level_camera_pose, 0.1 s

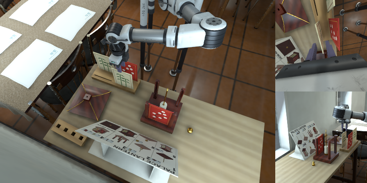R -102 714 538, 0 100 0, 40 0 92, 30. Base. Camera 929, -2 88 48, 100 3 0
R475678384500600500540500592030 B500500500

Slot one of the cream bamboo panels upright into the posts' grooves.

R474679385500600500540500592030
